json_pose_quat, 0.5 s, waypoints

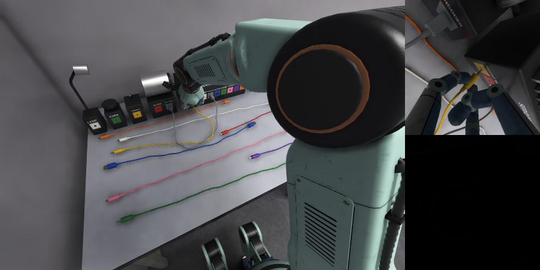R 618 26 58, 52 -13 -85, 38 -85 36, 17, tips 0 -12 147, -18 -10 95, -15 9 150. Base. Camera 90 181 466, 62 -24 -75, -37 -93 0
{"arm": {"position": [0.618, 0.026, 0.058], "rotation": [0.130, 0.931, 0.237, 0.246], "gripper": 0.017, "thumb": [0.000, -0.012, 0.147], "index": [-0.018, -0.010, 0.095], "middle": [-0.015, 0.009, 0.150]}, "base": [0.000, 0.000, 0.000]}

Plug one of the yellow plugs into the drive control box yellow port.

{"arm": {"position": [0.620, 0.027, 0.058], "gripper": 0.002, "thumb": [0.000, -0.011, 0.147], "index": [-0.018, -0.010, 0.096], "middle": [-0.012, 0.005, 0.149]}, "base": [-0.001, 0.000, 0.000]}
